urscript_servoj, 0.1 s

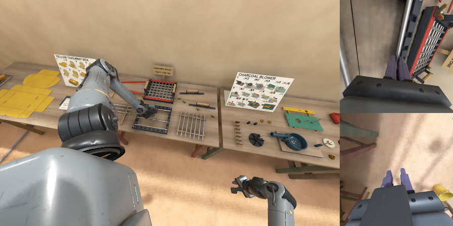R joints 58 10 -79 42 -68 -24 114, 554 -129 875, 0 -1 -100, 0 -100 1, 24. L joints -1 80 -68 99 8 -51 43, 259 601 864, 34 54 -77, 40 65 64, 9. Torso joints 593. Base. Head 68 60. Camera 185 62 1709, 19 46 -87, 93 -37 0
servoj([1.0163, 0.1776, -1.3739, 0.7311, -1.1952, -0.4192, 1.9886]) # right
rq_move(190) # right
servoj([-0.0166, 1.3946, -1.1941, 1.7357, 0.1461, -0.8927, 0.7567]) # left
rq_move(230) # left
set_torso([0.593])
set_base([0.000, 0.000, 0.0000])
set_head([1.1873, 1.0483])

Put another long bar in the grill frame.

servoj([1.0165, 0.1772, -1.3739, 0.7302, -1.1951, -0.4190, 1.9882]) # right
servoj([-0.0124, 1.3875, -1.1896, 1.7269, 0.1286, -0.8945, 0.7577]) # left
rq_move(255) # left
set_base([0.000, 0.000, -0.0001])
